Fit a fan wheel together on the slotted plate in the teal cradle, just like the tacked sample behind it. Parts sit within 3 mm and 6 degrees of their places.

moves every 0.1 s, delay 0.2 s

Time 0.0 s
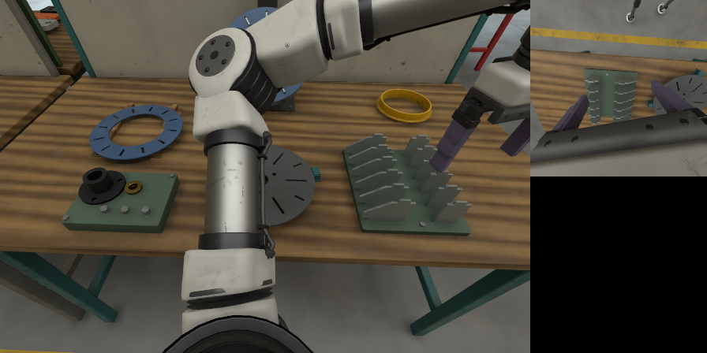C547 R573564316500600500403500474110e490540328

hold
R487503504
R468507510e466507499
R454510514e449502493
R451511515
R451511515e446502485
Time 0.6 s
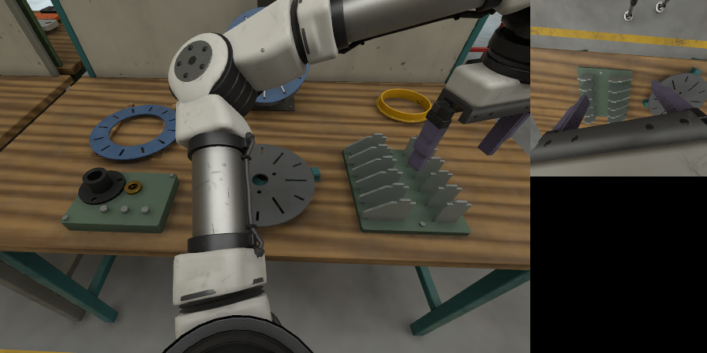C547 R564566318500600500403500474110e484542328

R451511515e447502480
R450510515e450505479
R451511515e453504475
R452512515
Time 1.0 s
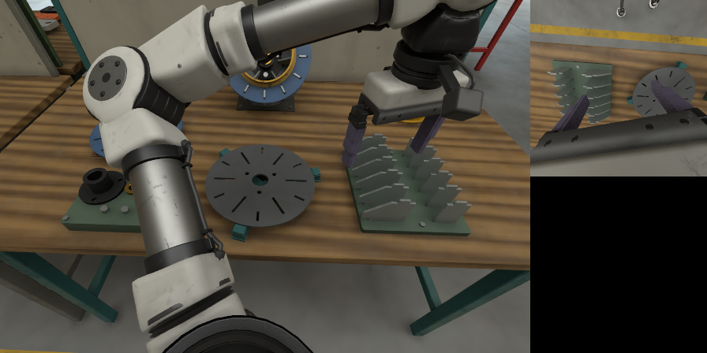C547 R543570325500600500403501474110e461543322

R451512514e458505471
R451511514e460502468
R451511514e463499464
R451512514e467502465
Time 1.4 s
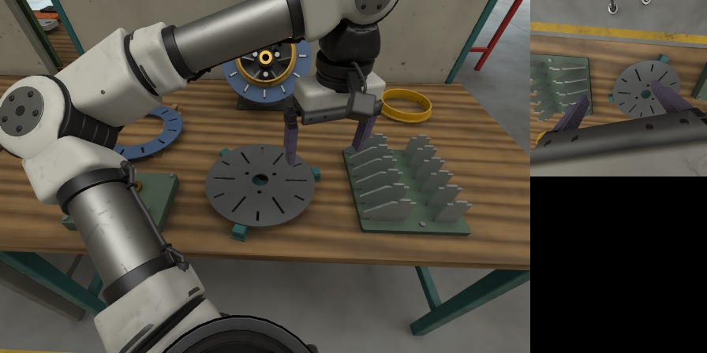C547 R522576331500600500403500474110e441546311

R451511514e471506467
R463508510e480504475
R483503505
hold
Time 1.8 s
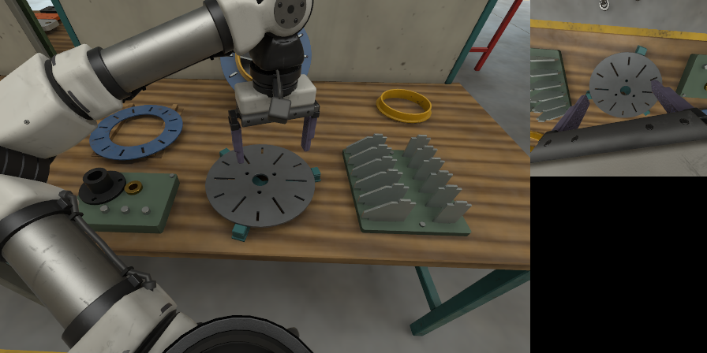C547 R501580337501600500403501474110e427547296

hold
R496500500
R479502501e490503486
R462504501e482498468
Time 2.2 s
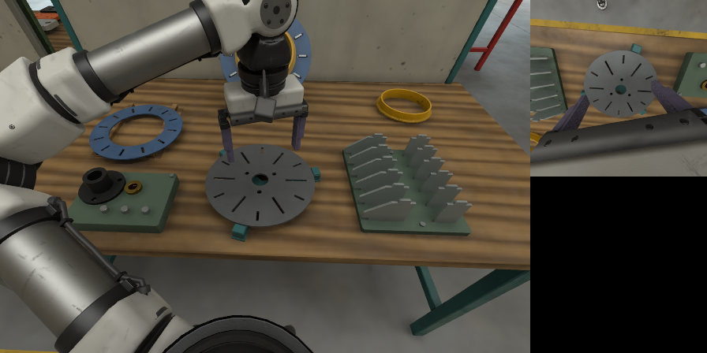C547 R499581337500600500403500474110e424548293

R452504501e480500463
R451504500e482505465
R452504501e485499463
R452505500e488499465
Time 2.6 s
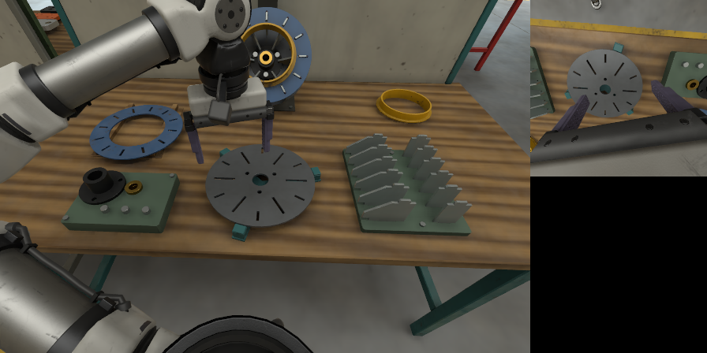C547 R483582338500600500403500474110e419548282

R452504500e489503470
R452505501e493497469
R452504501
R452503500e495504477
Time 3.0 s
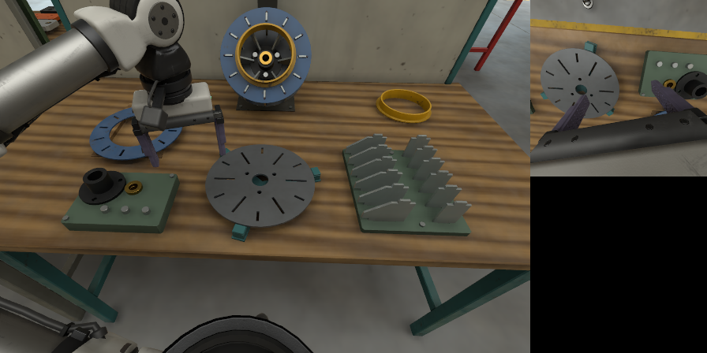C547 R462584338500600500403500474110e413550268

R452504501
R451504502
R452504501
R452504500e499498486
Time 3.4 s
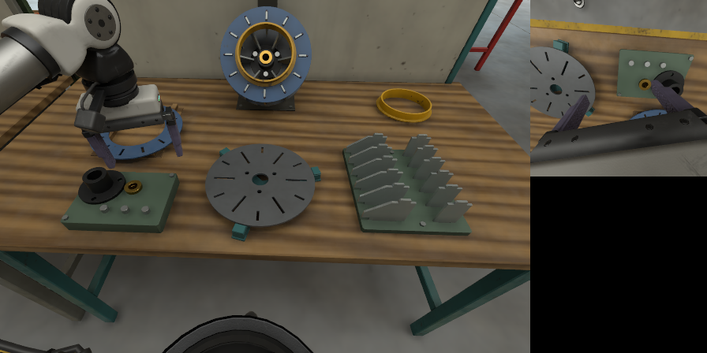C547 R442585338500600500403500474110e410550258

R452504500e502490486
R455504500
R472503501
hold
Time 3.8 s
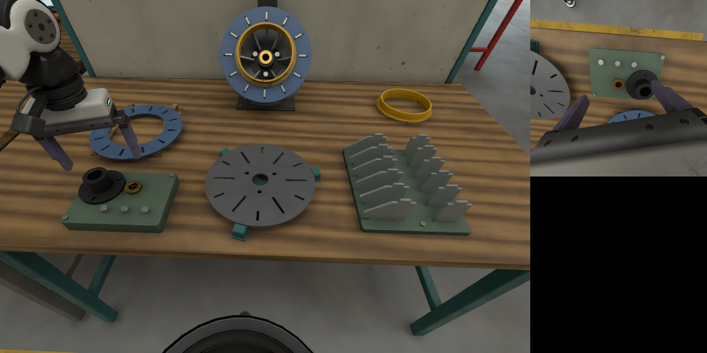C547 R421587338500600500403500474110e410551252

R500500500
hold
R499501501500500500464
R493510506
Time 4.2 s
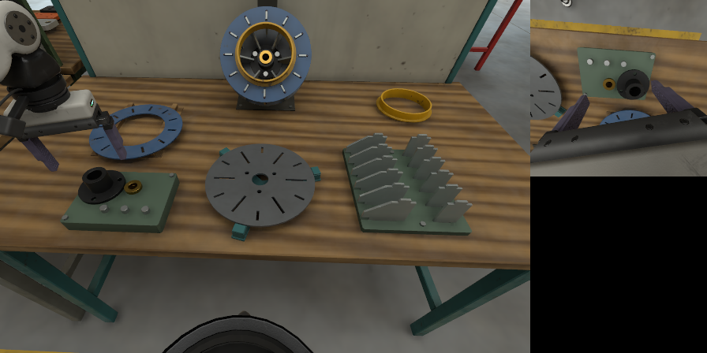C547 R416587338500600500403500474110e409551251

R486520512
R482526515
R482526515
R482525515
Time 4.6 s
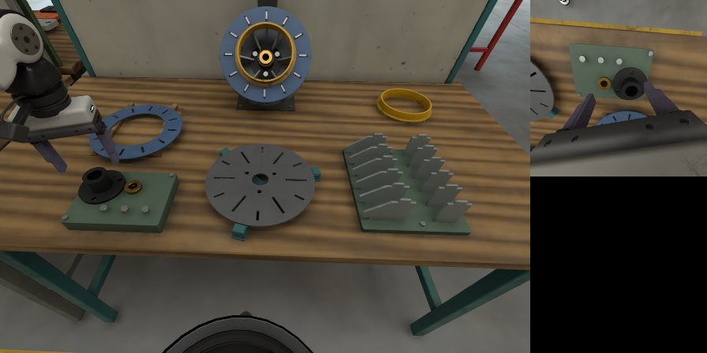C547 R412593342500600500403500474079e409553253

R484523514
R490515509
hold
hold
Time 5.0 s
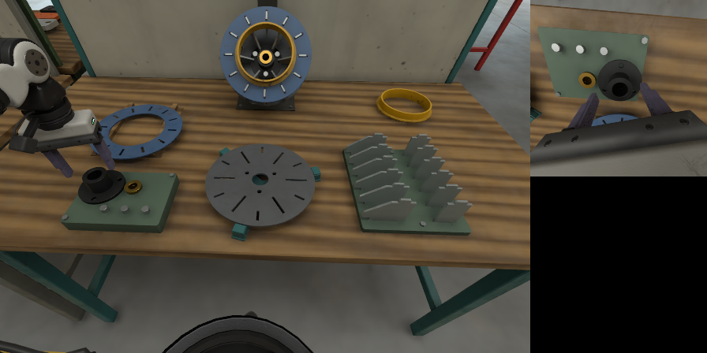C547 R405603347501600500403500474074e408559258

hold
hold
R500510500
R500520499
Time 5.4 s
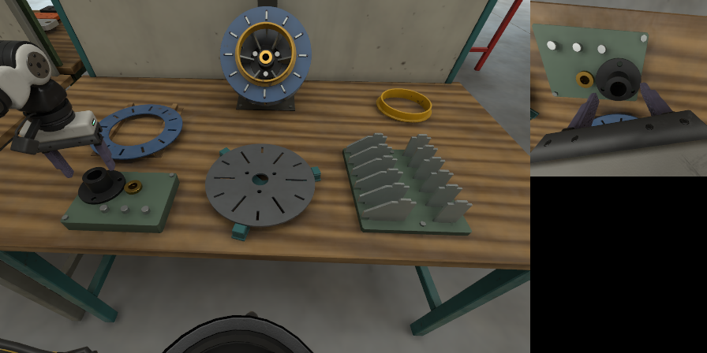C547 R405604348500600500403500474074e408560259

R500525499
R500523500
R500514500
R500505500
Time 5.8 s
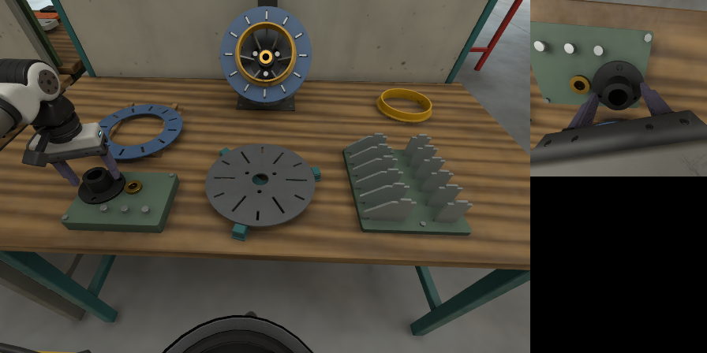C547 R405612348500600500403500474074e407563258

hold
R501500500500500500460
R500500500500500500460
R500500500500500500460
R500499500500500500460
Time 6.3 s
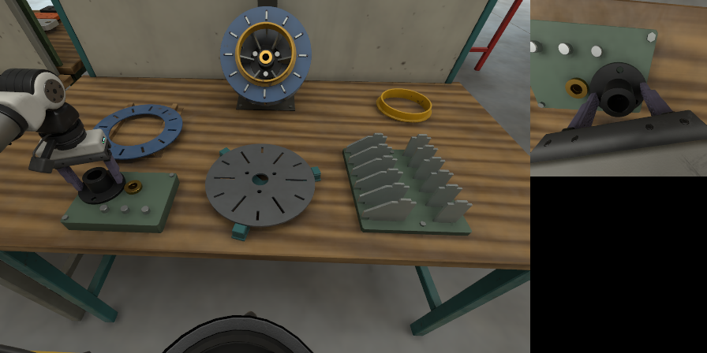C547 R405614348500600500403500474072e407565258

R500499500500500500460
R500500500500500500490
R500500500500500500490
R500500500500500500490
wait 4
R500494500
R500487500
R500479500
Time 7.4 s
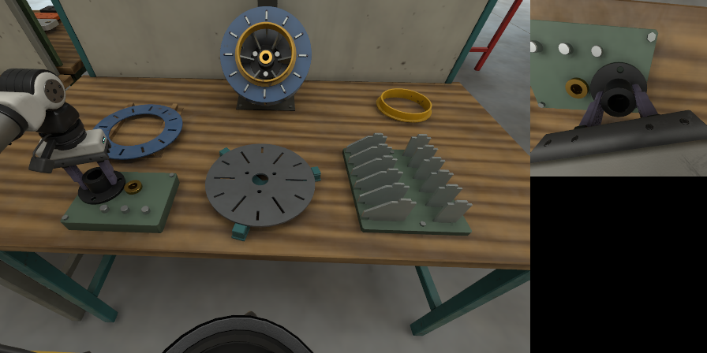C547 R405614348500600500403500474049e407565258

R500475500
R500473500
R502473500
R515476501
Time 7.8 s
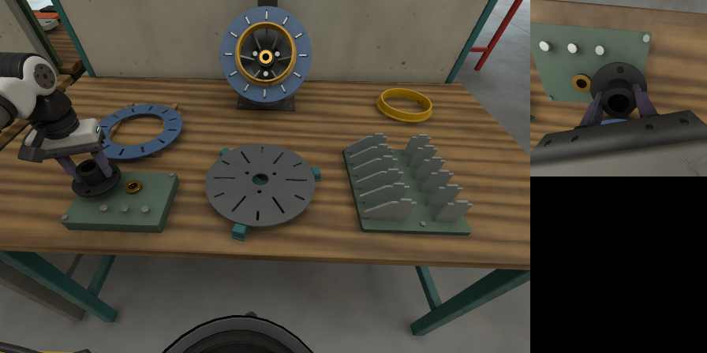C547 R405607347500600500403500474049e408562258

R530480502
R542488504
R548495504
R551499504
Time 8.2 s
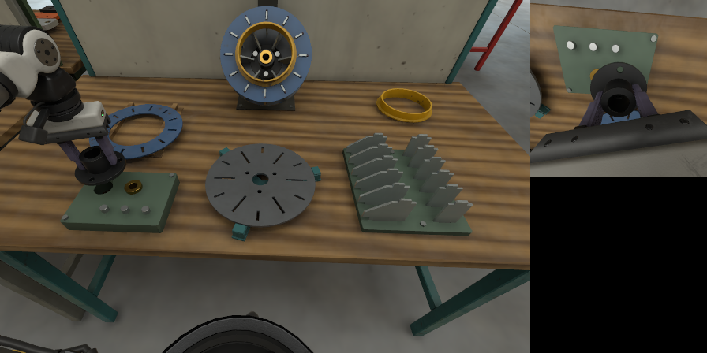C547 R416598348500600500403500474049e409556260

R552498504e504492513
R552498504
R551498504
R551498504
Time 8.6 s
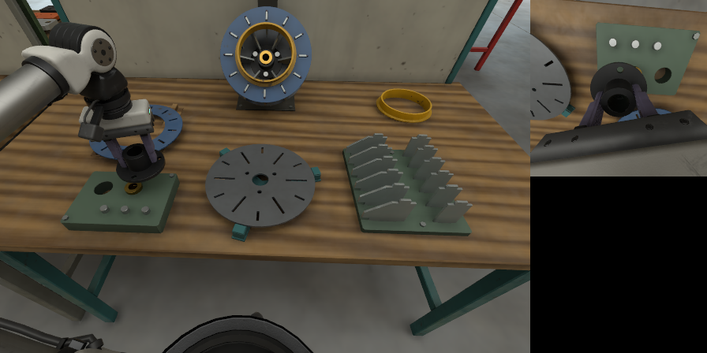C547 R435599350500600500403500474049e410555263

R551498504
R551498504
R551498504
R551498503
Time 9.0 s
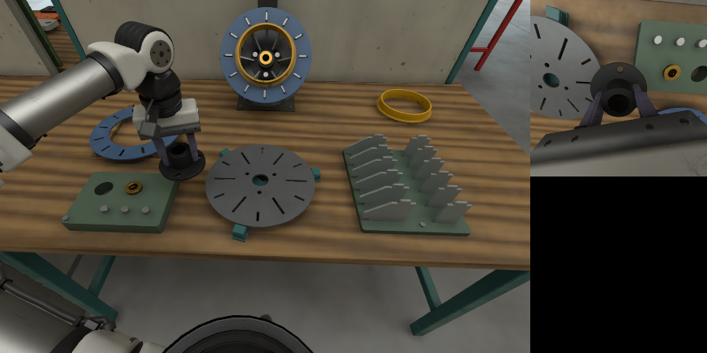C547 R457599352500600500403500474049e413553272

R551498503
R551498504e519490529
R549499504
R537504502
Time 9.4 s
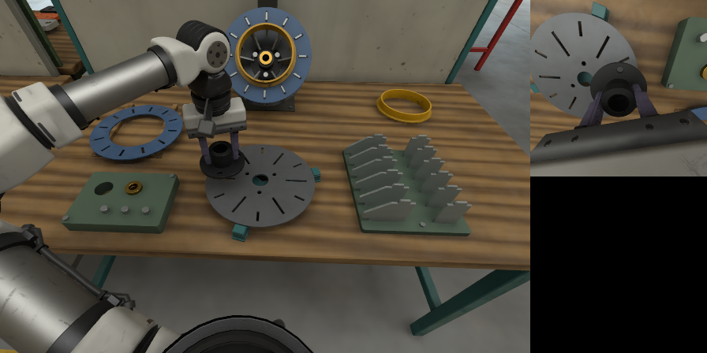C547 R479600354500600500403500474049e419550284

R524509501
R517513501
R516512501
R511507501
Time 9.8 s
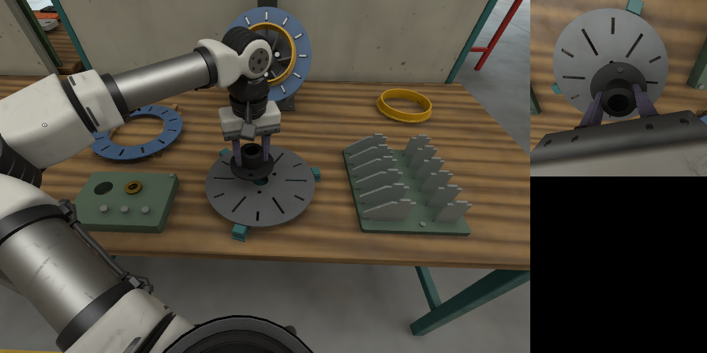C547 R494604355500600500403500474049e426549295

hold
hold
hold
hold
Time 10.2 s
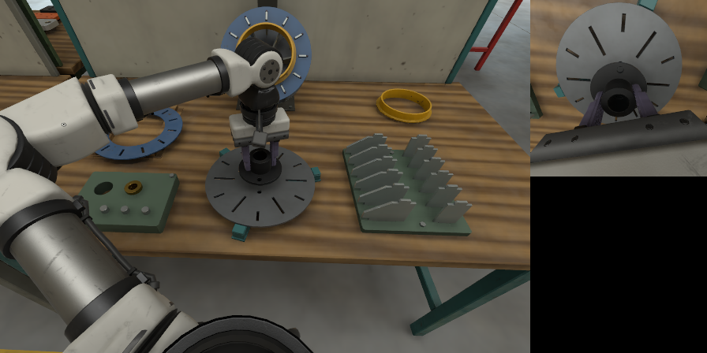C547 R497607355500600500403500474049e427550298

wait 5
R500500499
R500503499
R500505499
R500505499
R500502499
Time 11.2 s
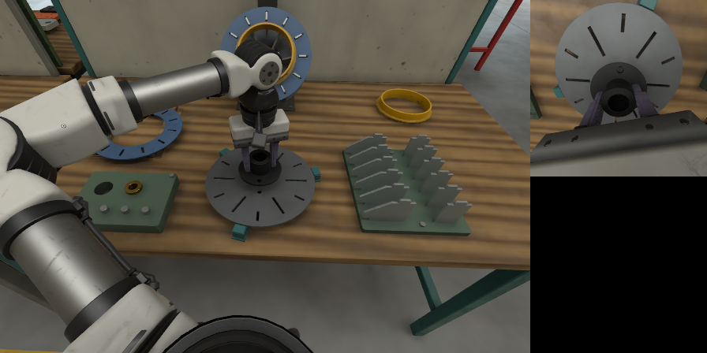C547 R497608355500600500403500474049e427550297

hold
hold
hold
hold
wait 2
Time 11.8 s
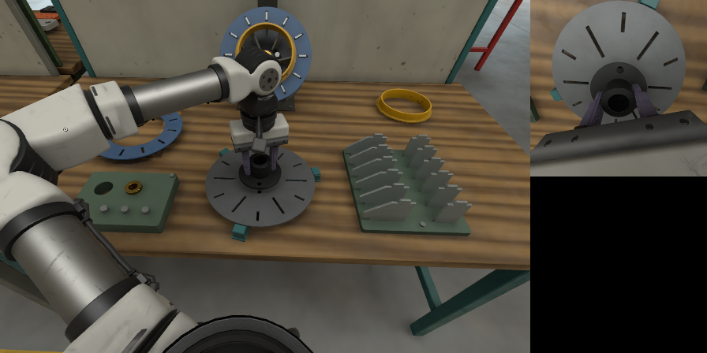C547 R497610355500600500403500474049e427551298

R500499500
R500501500
R500503500
R500503500
R500503499
R500503499
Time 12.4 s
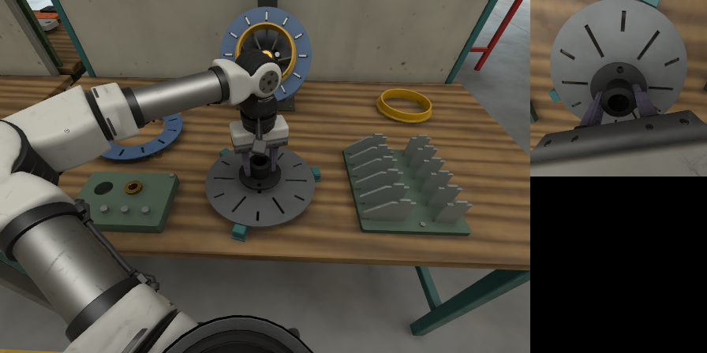C547 R497611355500600500403500474049e427552298

R500502499
R500502500
R500503500
R500502500
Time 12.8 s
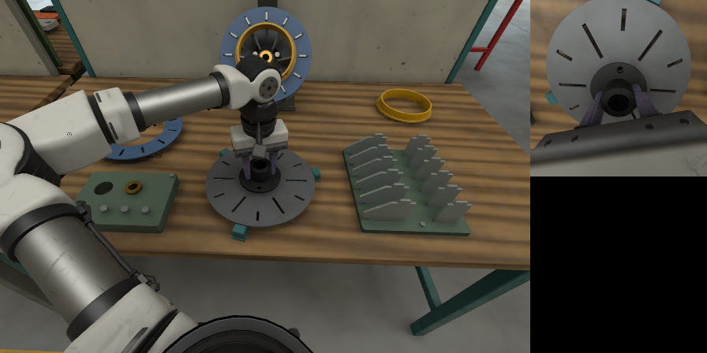C547 R497614355500600500403500474049e426553298

R500500500
hold
hold
hold
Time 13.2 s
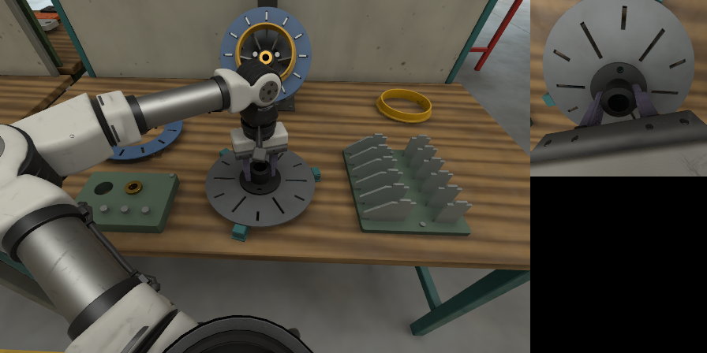C547 R497615355500600500403500474049e426554298

hold
hold
hold
R500498499500501500500
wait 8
R500500500500500500517
hold
hold
hold
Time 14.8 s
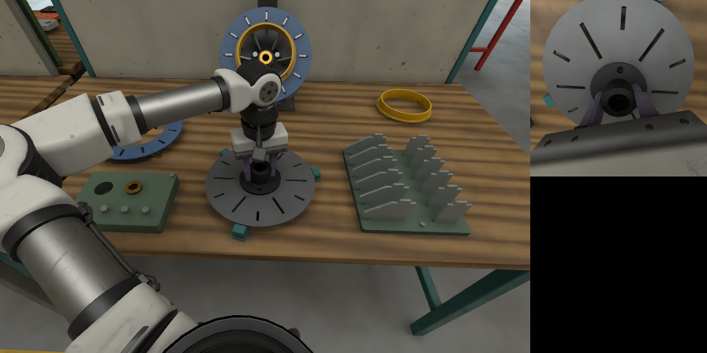C547 R497615355500600500403500475049e426554298

hold
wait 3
R500492499
R500482499
R500473500
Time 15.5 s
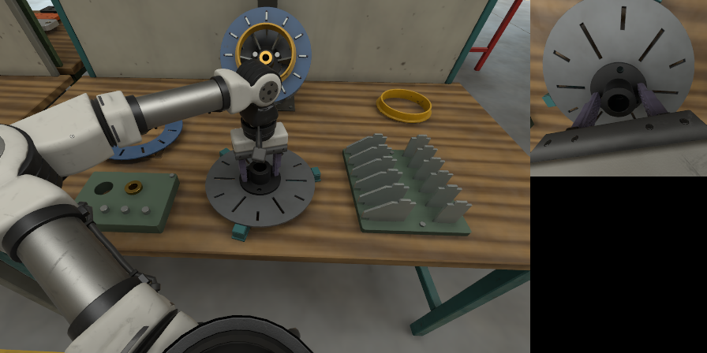C547 R497615355500600500403500475066e426554298

R498470499500500500464
R485472494500501500500
R470478488
R459488484500501500500
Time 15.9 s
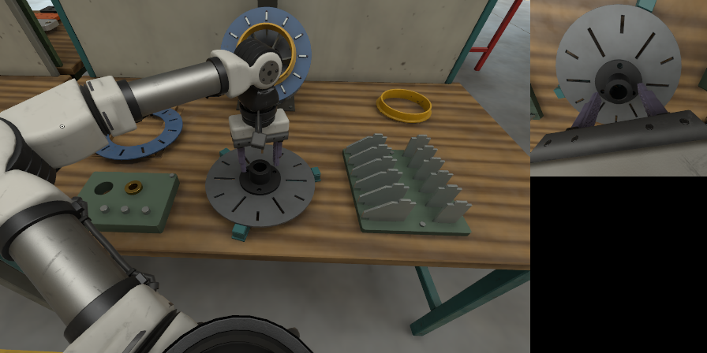C547 R496605355500600500403500475066e427549297

R455496482500502500500e478502461
R453500482
R452500481500501500500
R452500481499502501500
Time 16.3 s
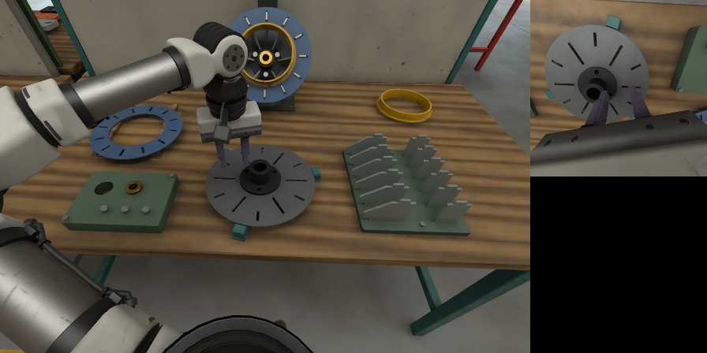C547 R481599349500600500403501477029e419549283

R453501481
R454501481500501500500
R454502481500501500500
R455506482500502500500
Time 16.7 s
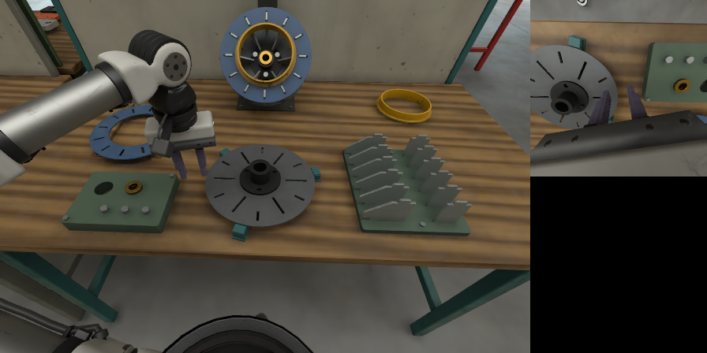C547 R461599340500600500402500479030e411553266

R458512484
R468519488
R478524492499501501500
R489524496
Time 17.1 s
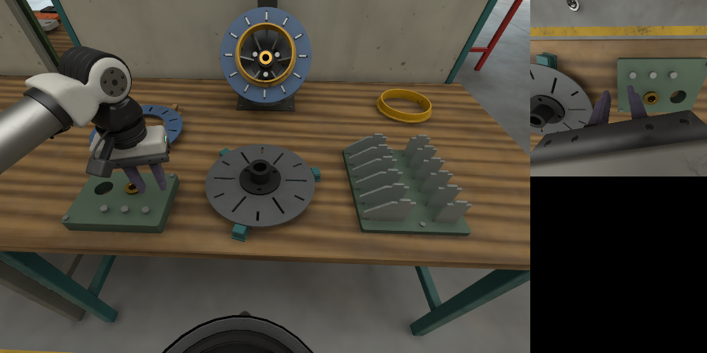C547 R442602333501600501402501481030e407559250

R496520499
R499511500
R500504500
hold
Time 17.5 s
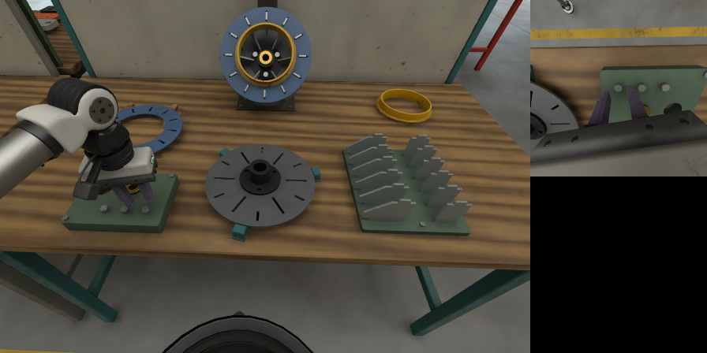C547 R436611330500600500402500482030e406564246

hold
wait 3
R501505501e500499499
R501511501
R501512500
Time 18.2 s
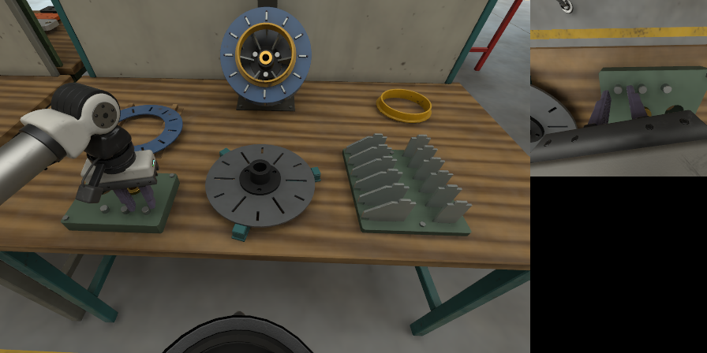C547 R436612330500600500402500482030e406565246

R501509500
R500505500
hold
hold
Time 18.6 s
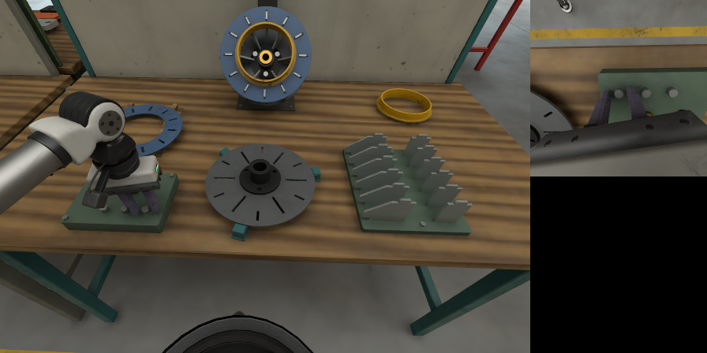C547 R436616331500600500402500482030e406565246

R500500500500500500470
hold
hold
hold
hold
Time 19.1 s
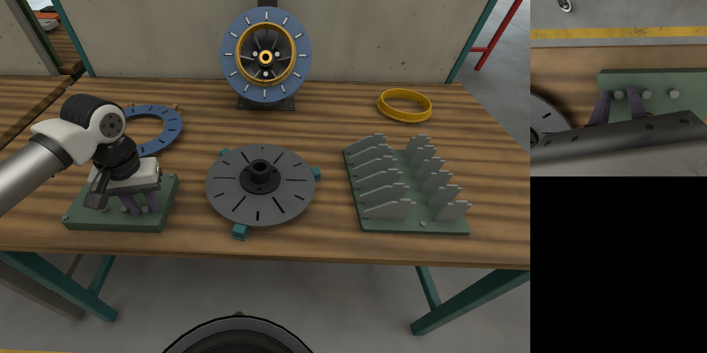C547 R436617331500600500402500482024e406566246

hold
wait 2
R500494500
R500486500
R500478500
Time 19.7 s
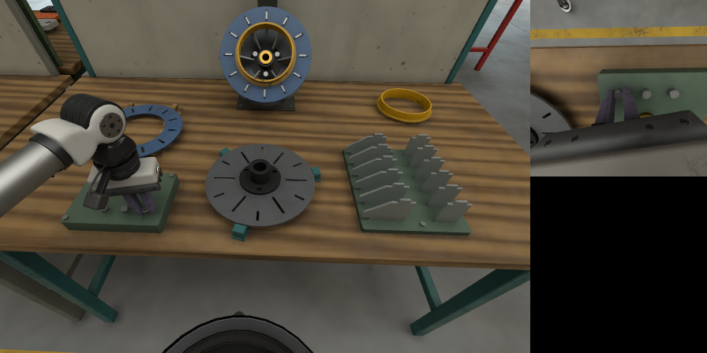C547 R436617331500600500402500482014e406566246

R502472501
R509468502500501500500
R519467504
R531474507500502500500
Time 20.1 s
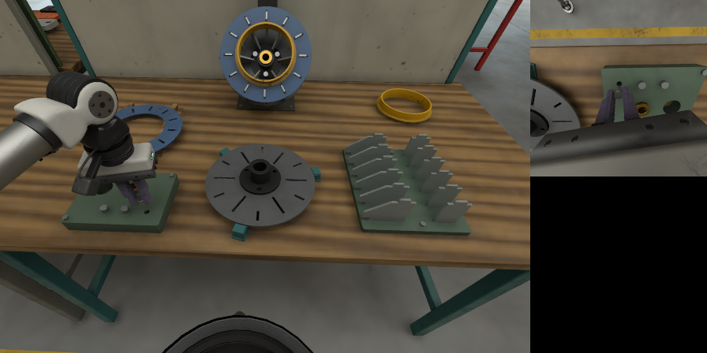C547 R437607331500600500402500482014e407562246

R541483510
R547492512500502500500
R549497513500502500500
R549500512500502499500
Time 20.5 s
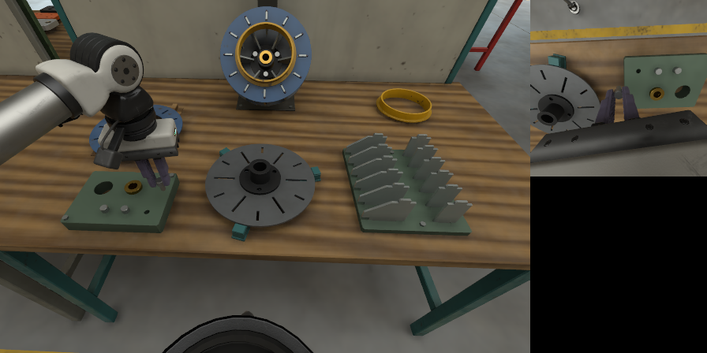C547 R454597335499600500401499485014e410553258

R548500511500502499500e512488535
R549500511
R550501512500502500500
R548503512
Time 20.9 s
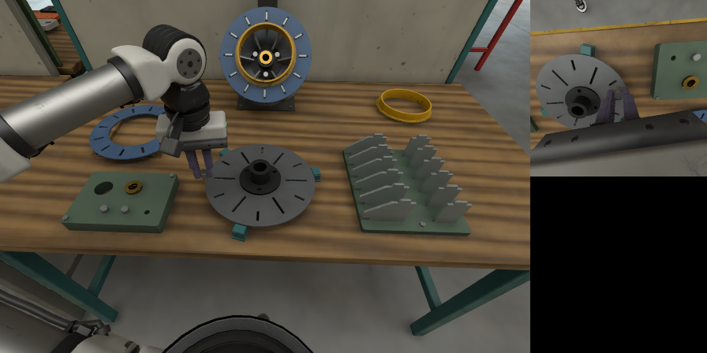C547 R472597339500600500401500488014e413550269

R545505510501502499500
R535512508
R524520505
R512522503500501500500
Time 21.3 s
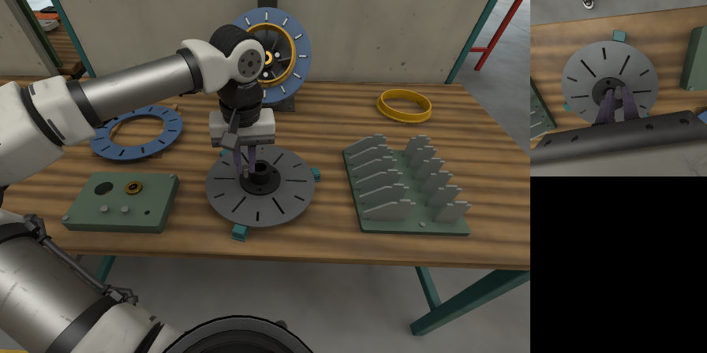C547 R492599344500600500400500490014e421547286

R504519501
R501511500
hold
R500500500
